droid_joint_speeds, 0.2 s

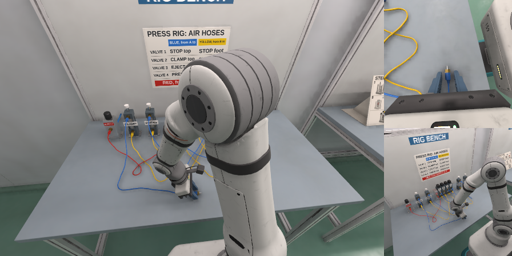R joints -34 16 138 -27 46 152, 334 96 815, -4 -42 -91, -100 10 0, 29. Torso joints 390. Base. Head -6 40. Camera 8 141 1431, 76 -8 -64, -10 -99 0

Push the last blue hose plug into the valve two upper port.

[-0.01, 0.00, 0.01, 0.00, 0.00, 0.01, 1.00, 0.000, 0.000, 0.000, 0.00, 0.00, 0.00]
